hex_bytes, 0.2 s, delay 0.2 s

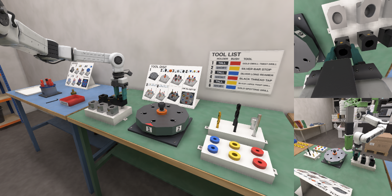R -174 289 788, 0 100 0, -86 0 52, 48. Base. Camera 415, -1 36 93, 100 4 0

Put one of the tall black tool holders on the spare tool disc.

86D6A66F180080080098B800800800
